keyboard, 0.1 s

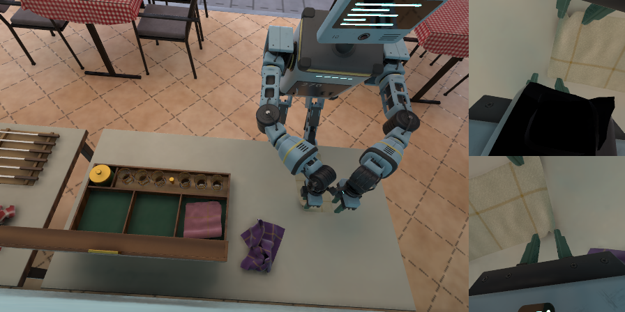R 365 976 351, 3 100 -9, -6 -8 -99, 30. L 481 954 330, -8 98 -16, 5 16 99, 35. Base. Camera 1022, 5 86 50, 100 -6 0

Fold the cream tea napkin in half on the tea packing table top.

-
